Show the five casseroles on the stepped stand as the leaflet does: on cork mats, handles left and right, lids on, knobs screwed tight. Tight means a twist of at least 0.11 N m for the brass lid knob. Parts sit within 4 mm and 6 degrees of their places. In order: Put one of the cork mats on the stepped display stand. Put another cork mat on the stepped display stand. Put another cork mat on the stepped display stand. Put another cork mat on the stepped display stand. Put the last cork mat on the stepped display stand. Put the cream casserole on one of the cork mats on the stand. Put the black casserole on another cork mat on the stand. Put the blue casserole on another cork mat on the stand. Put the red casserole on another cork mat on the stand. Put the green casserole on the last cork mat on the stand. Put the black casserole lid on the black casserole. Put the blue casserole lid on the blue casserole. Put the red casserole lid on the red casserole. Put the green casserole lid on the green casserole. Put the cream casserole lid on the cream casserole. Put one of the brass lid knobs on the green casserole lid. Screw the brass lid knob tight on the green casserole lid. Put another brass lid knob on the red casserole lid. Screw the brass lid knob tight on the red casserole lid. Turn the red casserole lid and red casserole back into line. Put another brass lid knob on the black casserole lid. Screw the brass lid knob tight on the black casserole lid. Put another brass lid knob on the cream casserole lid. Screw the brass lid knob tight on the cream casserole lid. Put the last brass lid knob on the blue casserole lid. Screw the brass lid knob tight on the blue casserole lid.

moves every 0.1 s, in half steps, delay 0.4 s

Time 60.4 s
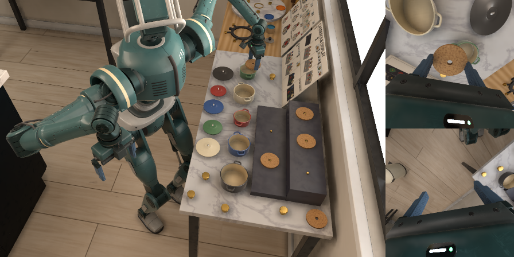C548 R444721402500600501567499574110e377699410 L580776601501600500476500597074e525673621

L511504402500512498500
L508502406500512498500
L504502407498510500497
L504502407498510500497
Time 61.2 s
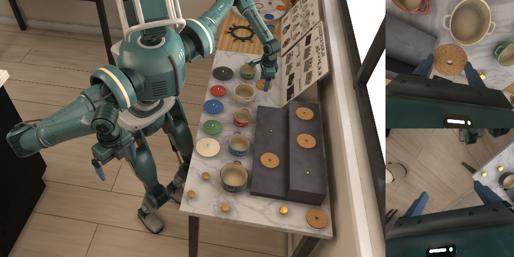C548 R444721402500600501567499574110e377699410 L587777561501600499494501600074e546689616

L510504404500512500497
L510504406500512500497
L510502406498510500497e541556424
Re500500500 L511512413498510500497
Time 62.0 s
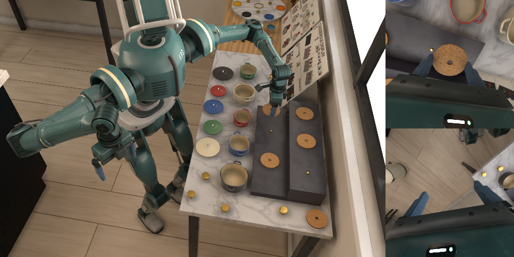C548 R444721402500600501567499574110e377700409 L591778520500600499510501599074e569721593

L500550498
L498536500
L498520500500500500497
L500508500500500500497
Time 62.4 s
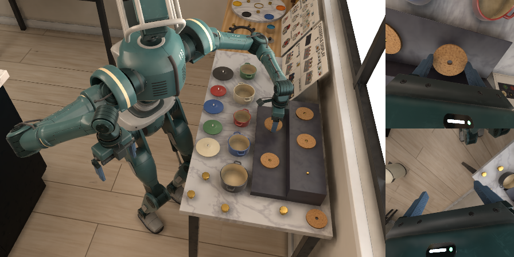C548 R444721402500600501567499574110e377699410 L593788507501600500516500599074e573729581

L500502500500500500497
L500500500500500500497
L500500500500500500497
L500500500500500500497
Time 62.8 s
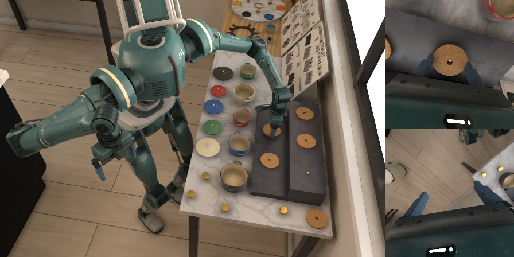C548 R444721402500600501567499574110e377699410 L592796507501600499516501599074e572732580

L500500500500500500497
L500500500500500500497
L500500500500500500497
L500502502500500500497
L500504502500500500497
L500506502500500500497
L500506500500500500497
L498504500500500500497
L498500500500500500497
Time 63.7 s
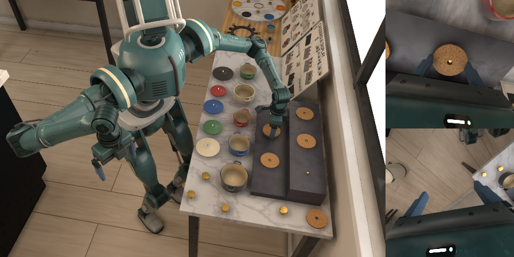C548 R444721402500600501567499574110e377699410 L592797507501600499516501599074e572732580

hold
L502500500500500500497
L502500500500500500524
hold
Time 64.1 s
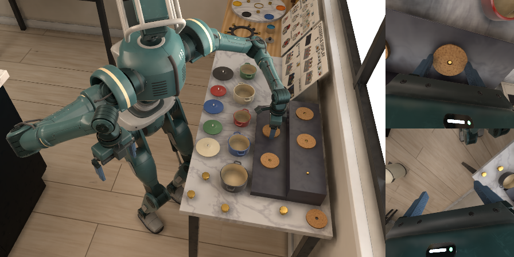C548 R444721402500600501567499574110e377699410 L592798507501600499516501599074e572733580

hold
hold
hold
hold
hold
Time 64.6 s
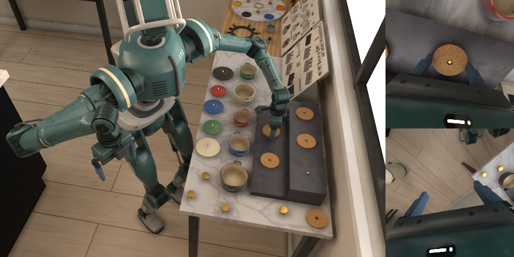C548 R444721402500600501567499574110e377699410 L592798507501600499516501599084e572733580

hold
L498488500
L498474500
L502456500
L502442500
L499428496
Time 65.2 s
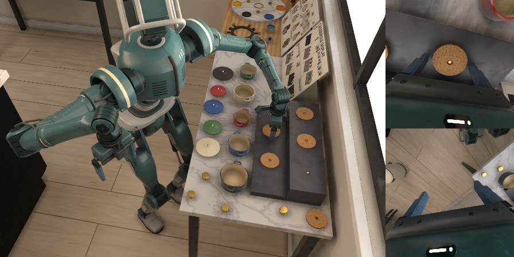C548 R444721402500600501567499574110e377699410 L592798507501600499516501599098e572733580

L495418483
L491426460502496500500
L489442435502494500500
L486462416500494500500
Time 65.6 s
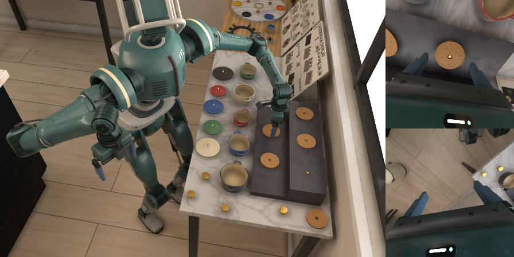C548 R444721402500600501567499574110e377699410 L592789507501600499516501599098e572730581

L483474408500494500500
L481484408500492500500e510502408
Re500500500 L481488410500492500500
L483488412500494500500
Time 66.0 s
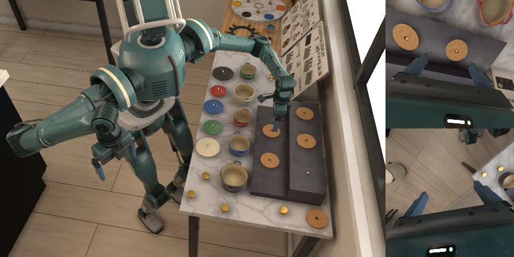C548 R444721402500600501567499574110e377699410 L591773499501600500513500599098e576728573

L486486414498494500500
L486484414498492500500
L484484414500492500500
L483486420500494500500
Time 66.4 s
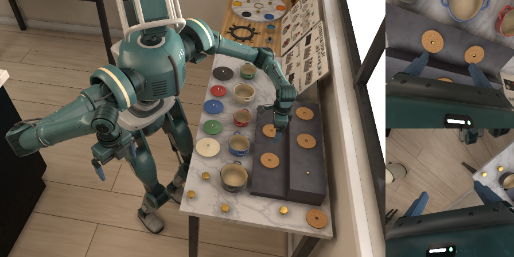C548 R444721402500600501567500574110e377699410 L587769479500600500508500600098e578729552

L483488432498496498500
L490492450498496498500
L494496462498496500500
L498498475
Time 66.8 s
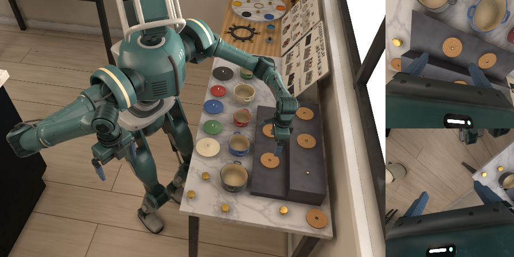C548 R444721402500600501567500574110e377699410 L584765460500600500502500600098e575728533

L498498486
L499500494500500500500
hold
L500500500
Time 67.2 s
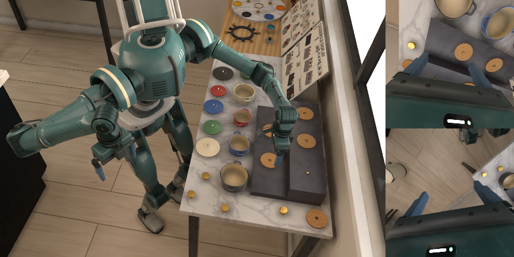C548 R444721402500600501567499574110e377699410 L581763448501600500499500600098e572725521

hold
hold
L503500507 B500500498
L506500513500498500500 B500499495
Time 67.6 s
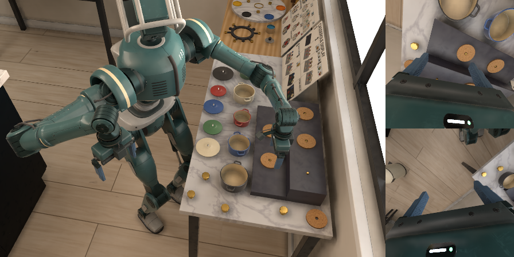C548 R444721402500600501567499574110e377699410 L581763446500600500499500600098e571725519

L509500520500496500500 B501499491
L510500524500494500500 B501499488
L514500527500494500500 B501498486
L515500529500494500500 B501498485
L513500529500494500500e513498529 B502498485
L513500529500494500500 B502499486
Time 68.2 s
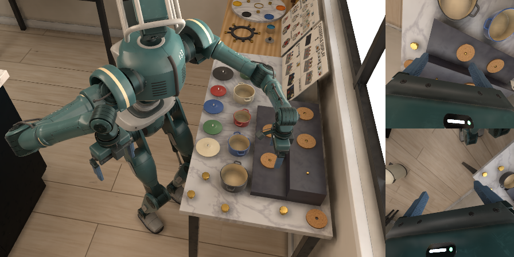C548 R442721402500600501568499573110e375699410 L581763446501600499499501600098e572726520

L512500522 B501499488
L508500515500498500500 B501499491
L503500509 B501499495
hold
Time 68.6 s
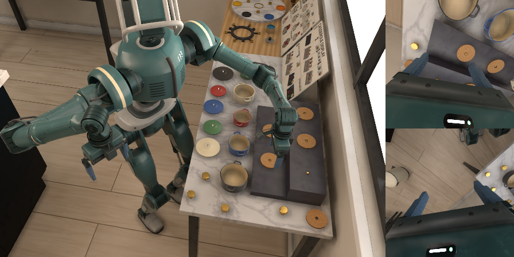C548 R436721402500600501571499570110e370699413 L581763446501600499498501600098e575726520

hold
hold
hold
L500500500
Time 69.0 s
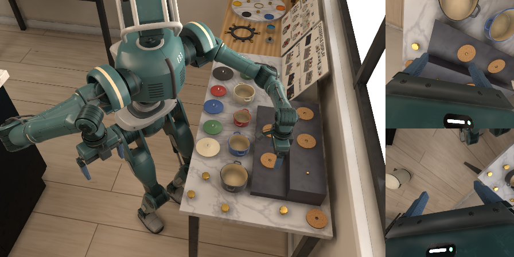C548 R433721402500600501573499568110e367699415 L580763445501600499499501600098e576726519

hold
hold
hold
hold
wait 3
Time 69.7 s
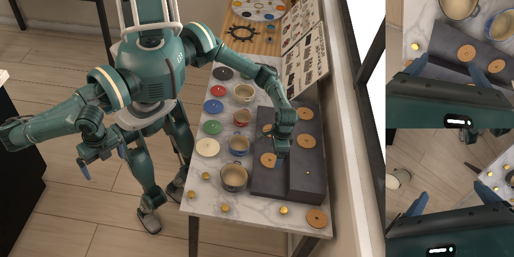C548 R433721402500600501573499568110e368699415 L581763446501600499499501600098e576726519

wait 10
L502500502
L507500505 B499497499
L514500511500498500500 B498494497
L520500516 B497491495
L525500518500498500500 B496489494
L531500521500498500500 B496488494
L532500524500498500500 B496487494
L531500521500498500500 B496488494
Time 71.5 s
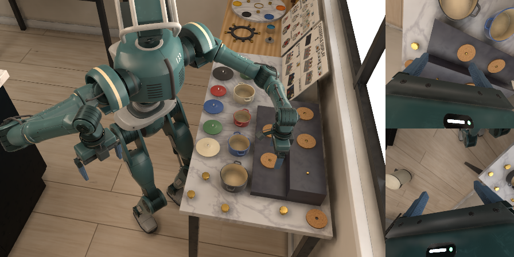C548 R431721401500600501574499568110e366700415 L581763446501600499499501600098e575726520

L527500521500496500500 B496488494
L523498518 B496490495
L518500513 B497492496
L511500508
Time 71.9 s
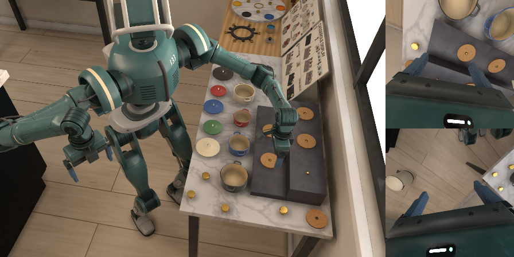C548 R424721400500600501575499566110e359699414 L581763446501600499499501600098e572726519

L506502503 B500498499
L502502502 B500500499
L499500504500498500500 B500500498
L501498508 B501500497
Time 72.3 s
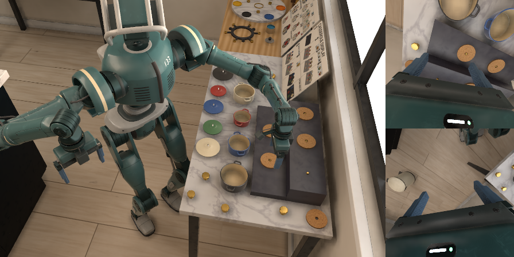C548 R418721398500600501576499565110e353699414 L580763446501600499499501600098e569726519

L504500511500498500500 B502499496
L504502513 B502499495
L503502517500498500500 B502499493
L505500519500496500500 B502499492
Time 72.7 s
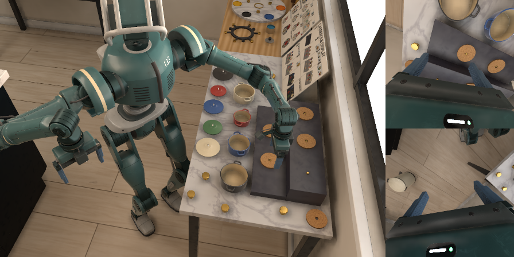C548 R418721398500600501576499565110e352699414 L581763446501600499499501600098e569726519

L507498521 B502498491
L508500524500496500500 B503498490
L507500528500496500500 B503498489
L509500530500496500500 B504499488
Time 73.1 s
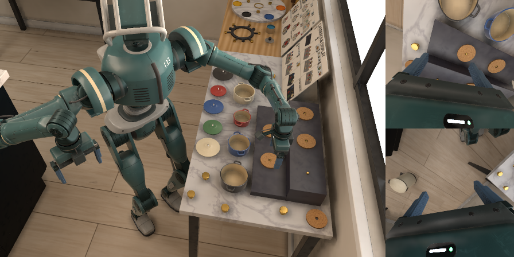C548 R416721398500600501577499564110e351699415 L580763446501600499499501600098e570726519

L509500532502494500500 B504498487
L510500534502494500500 B504498486
L510500538500494500500 B504498485
L509500540500494500500 B505498484
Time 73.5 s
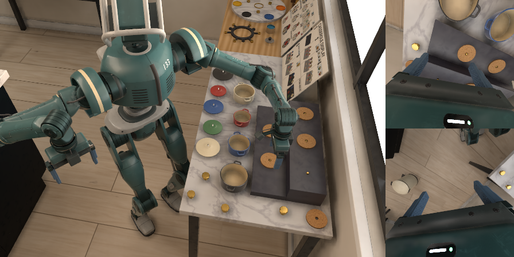C548 R412721397500600501579499561110e348699416 L580763446501600499500501600098e572727519

L513500543500494500500 B505497483
L513500543500492500500e508490546 B506497483
L510500546500492500500 B506497482
L512500547500494500500 B506497481
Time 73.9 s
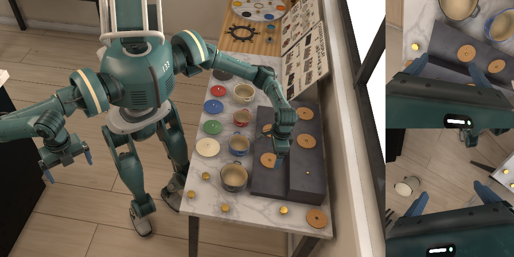C548 R408721397500600501582499558110e345699418 L580763446501600499499501600098e574727519

L514500549500492500500 B506497480
L516500551500492500500 B506497479
L515500553502492502500 B506497479
L515500555502492502500 B506497478
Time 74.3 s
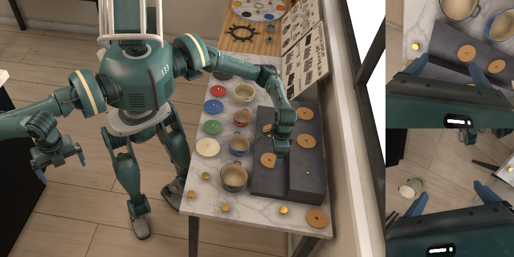C548 R402721396500600501585499553110e341700421 L580763445501600499499501600098e577725520

L515500555500492500500 B506497478
L515500557500490500500 B507497477
L515500557500490500500 B507496476
L517500558500492500500 B507496476
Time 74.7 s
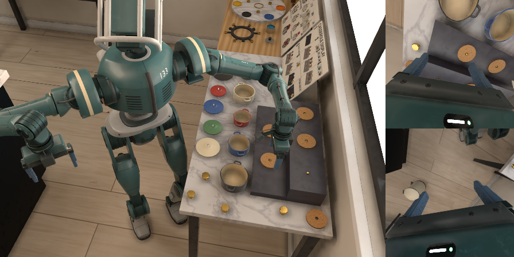C548 R396721397500600501588499547110e336700425 L580763445501600499500501600098e579723520

L516500560500492500500 B507496476
L516500560500490500500 B508497476
L518500562502490500500 B508497476
L518500562502490500500 B507496475
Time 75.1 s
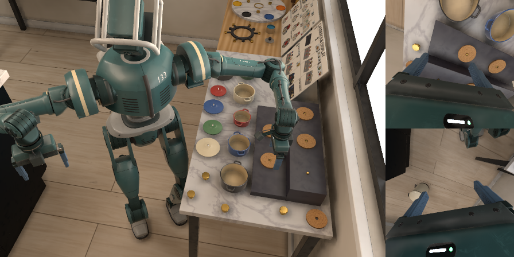C548 R388721397500600501591499541110e331700429 L580763445501600499500501600098e580719521

L516500562500490500500 B507496475
L514500561500490500500 B507496475
L518500560500492500500 B507496476
L518500560500492500500 B508496475
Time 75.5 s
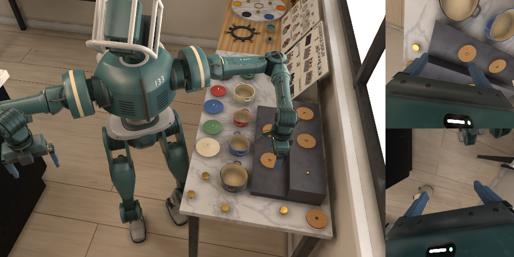C548 R381721398500600501594499534110e326700435 L580763445501600499500501600098e581710521

L516498562500490500500 B508497476
L516500560500490500500 B507497475
L516500560500490502500 B507496476
L516500560502490502500 B507496476
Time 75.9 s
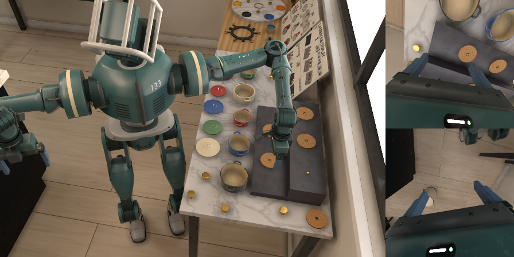C548 R373721400500600501596499527110e321700441 L580763444501600499501501600098e578698520

L517500556502492500500 B507496477
L517500556500492500500 B507497477
L517498556500492500500 B507497478
L515500553500492500500 B506497478
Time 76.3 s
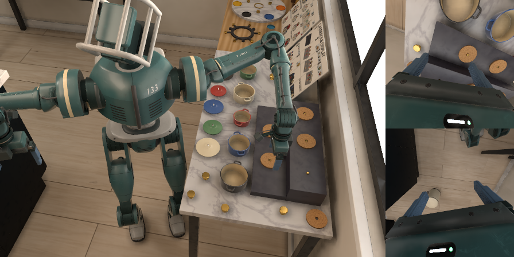C548 R366721402500600501598499519110e317700447 L580763444501600499500501600098e574686517

L513500553500490500500 B506496479
L515500553500492500500 B506497479
L516500549500492500500 B506497480
L514500547500492500500 B506497480
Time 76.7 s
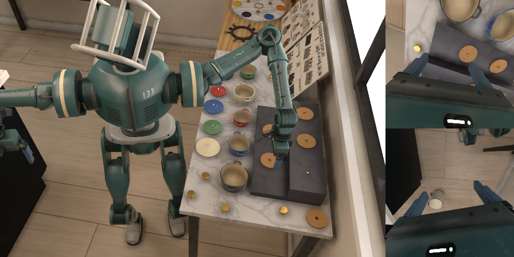C548 R359721405501600501599499513110e313700452 L580763444501600499501501600098e569679513

L513500545500492500500 B506497481
L513500545502494500500 B506497482
L513500543502494500500 B505498483
L514500539500494500500 B505498484
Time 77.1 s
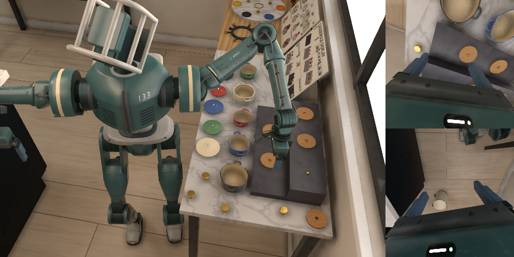C548 R353721408501600501600499506110e311700458 L579763443500600499501501600098e563674510

L512500537500494500500 B504498485
L510500536500494498500 B504498486
L508498534500494498500 B504498487
L509500530500496500500 B504498488
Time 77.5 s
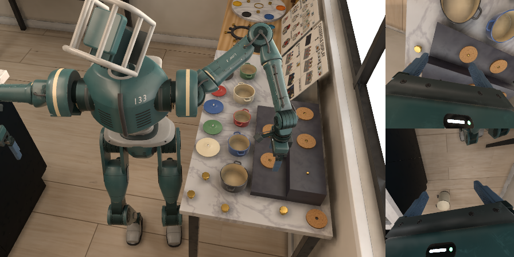C548 R348721410501600501600499501110e308700463 L579763443500600499502501600098e559671506

L508500526500496500500 B504498489
L508500524500496500500 B503498490
L506500523500496500500 B502499491
L507500521 B502499492
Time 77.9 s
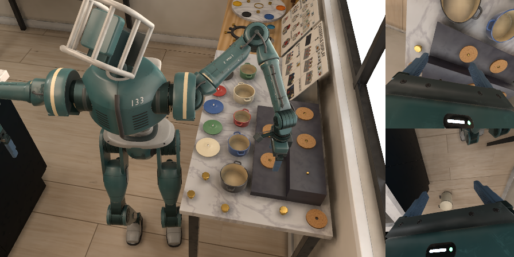C548 R344721412501600500600499497110e307700467 L579763443501600499501501600098e555669504

L505500517500498500500 B502499493
L504500511 B502499494
L505500509500498500500 B502499495
L503500509 B501500497
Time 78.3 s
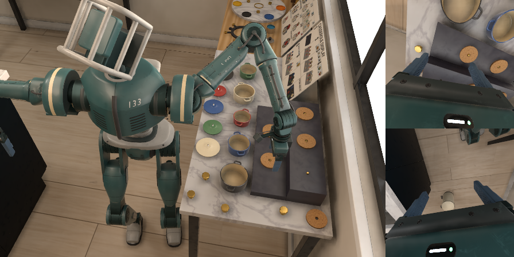C548 R342721414501600500600499494110e306700470 L579763443501600499502501600098e552668502

L501500506 B500500498
hold
hold
hold
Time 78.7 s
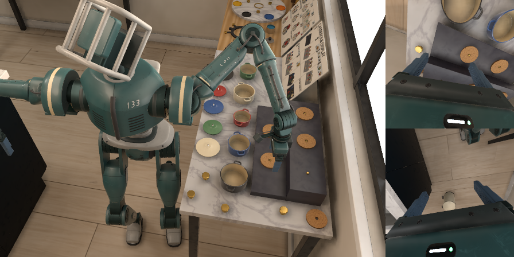C548 R340721415501600500600499492110e305700472 L579763442501600499502501600098e551668501

hold
hold
L501502492500496498500
L505504481502490498500
L511504469501484496500
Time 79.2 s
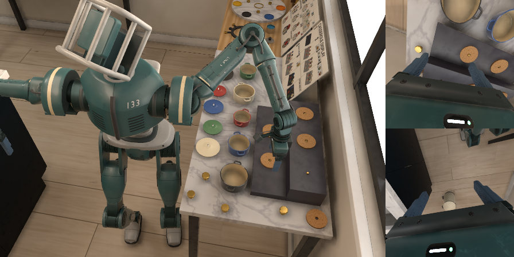C548 R340721415501600500600499492110e305700472 L579763443501600499502501600098e550668501

L517506460501480494500
L521506449502476490500
L525506439502472488500
L527508438502468488500
